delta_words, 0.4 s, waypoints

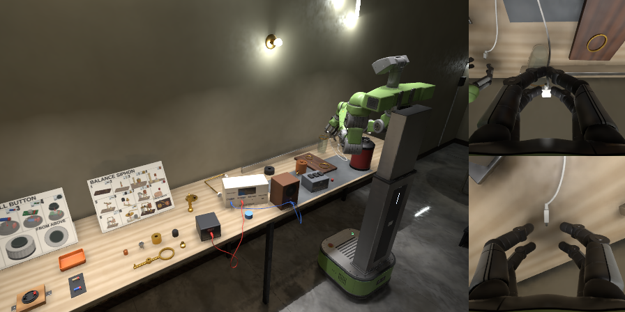R 918 1026 2345, 0 100 5, -100 0 -1, 39, tips 18 -27 146, 18 28 146, -18 28 147, -18 -28 147. L 749 874 2117, -19 93 32, -86 0 -51, 0, tips 19 3 147, 18 -5 147, -18 -14 146, -18 13 146. Base. Camera 1085, 0 45 89, 100 1 0

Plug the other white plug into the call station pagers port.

R right 2 down 39 tipaway 0 close 13t500507500i500491499m500493499r500507499 L right 0t500476485i500534477m500532483r500468482 B500500500
